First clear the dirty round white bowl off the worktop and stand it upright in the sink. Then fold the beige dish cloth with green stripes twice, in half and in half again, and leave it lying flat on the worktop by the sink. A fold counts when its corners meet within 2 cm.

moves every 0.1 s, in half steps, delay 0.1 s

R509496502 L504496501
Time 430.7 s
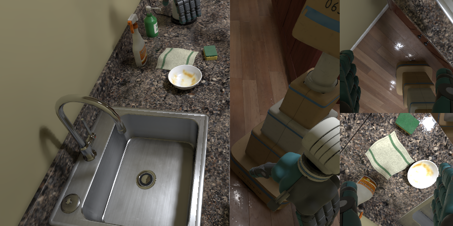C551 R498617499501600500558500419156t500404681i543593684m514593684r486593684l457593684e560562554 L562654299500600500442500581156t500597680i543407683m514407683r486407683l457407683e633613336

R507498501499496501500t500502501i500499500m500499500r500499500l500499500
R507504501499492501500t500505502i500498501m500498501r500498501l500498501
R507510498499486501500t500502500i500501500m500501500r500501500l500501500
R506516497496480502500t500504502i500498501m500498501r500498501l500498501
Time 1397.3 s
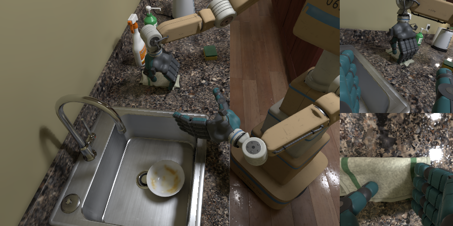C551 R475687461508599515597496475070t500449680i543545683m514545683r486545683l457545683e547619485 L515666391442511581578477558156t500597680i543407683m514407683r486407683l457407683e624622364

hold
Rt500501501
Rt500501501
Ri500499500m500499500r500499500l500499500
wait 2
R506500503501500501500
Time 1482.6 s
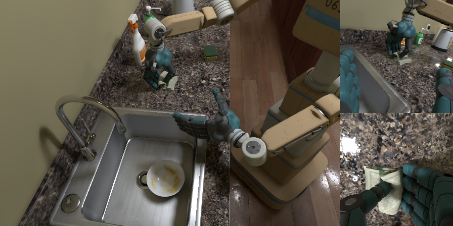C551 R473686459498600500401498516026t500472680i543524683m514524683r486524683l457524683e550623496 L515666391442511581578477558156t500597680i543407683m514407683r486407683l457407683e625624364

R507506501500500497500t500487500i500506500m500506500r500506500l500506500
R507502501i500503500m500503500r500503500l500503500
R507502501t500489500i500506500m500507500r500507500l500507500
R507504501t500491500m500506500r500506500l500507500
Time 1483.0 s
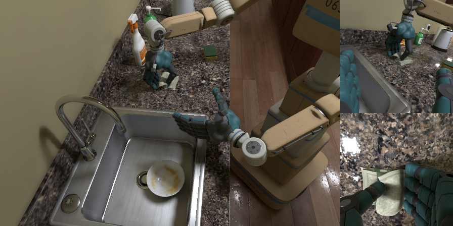C551 R473687459499600500401499516041t500462680i543529683m514529683r486529683l457529683e550623495 L515666391442511581578477558156t500597680i543407683m514407683r486407683l457407683e625624364

R507502501499500499500t500494500m500506500r500506500
Ri500499500m500501500r500501500l500501500
Rt500502500m500498500r500498500l500498500
Rt500504500
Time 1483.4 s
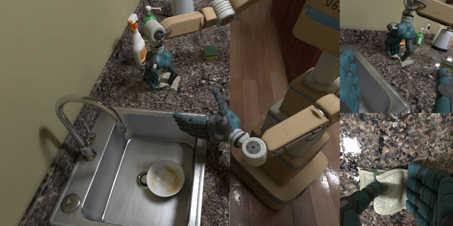C551 R474688459500600499401500516048t500458680i543532683m514532683r486532683l457532683e550623495 L515666391442511581578477558156t500597680i543407683m514407683r486407683l457407683e624624364

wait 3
R507502501
R510502501501500501500t500501500i500502500m500502500r500502500l500502500
R511502500t500498500i500506500m500506500r500506500l500506500
R513502501t500499500
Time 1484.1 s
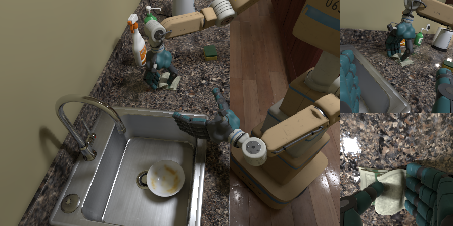C551 R474688459499600500401499516044t500461680i543531683m514531683r486531683l457531683e550623495 L515666391442511581578477558156t500597680i543407683m514407683r486407683l457407683e624624364

R513500501t500493500i500509500m500510500r500510500l500510500
R513500501t500496500i500503500m500506500r500506500l500506500
R513500498t500490500i500507500m500510500r500510500l500510500
R513500498t500493501i500502500m500506500r500506500l500506500
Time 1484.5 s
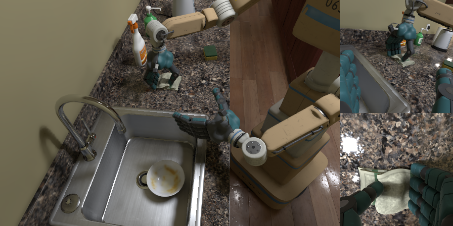C551 R475688459499600500401499516054t500460680i543539683m514539683r486539683l457539683e551625496 L515666391442511581578477558156t500597680i543407683m514407683r486407683l457407683e624624364

R514500499t500487501i500506500m500511500r500511500l500511500
R514500499t500490501i500501500m500507500r500507500l500507500
R513502501t500485500i500505500m500512500r500512500l500512500
R511500500t500489500i500501500m500508500r500508500l500508500
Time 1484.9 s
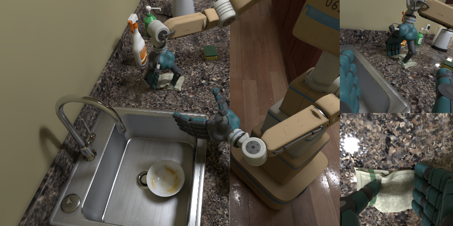C551 R477688458499600500401499516070t500452680i543547683m514547683r486547683l457547683e552626497 L515666391442511581578477558156t500597680i543407683m514407683r486407683l457407683e624624364

R513500498t500485499i500505500m500512499r500512499l500512499
R511500497m500510499r500510499l500510499
R510500498t500487499i500503501m500512500r500512500l500512500
R511500500t500489499i500502501m500511500r500511500l500511500
